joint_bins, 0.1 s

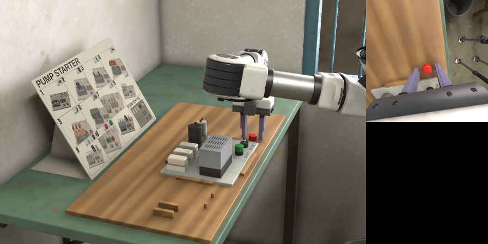R joints -38 101 99 121 84 77 -1, 626 -155 30, 0 0 -100, -99 -16 0, 40. Torso joints 588. Camera -36 1311 791, 48 -78 -41, -86 -51 -3

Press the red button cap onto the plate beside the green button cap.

128 128 128 128 128 128 128 92 128
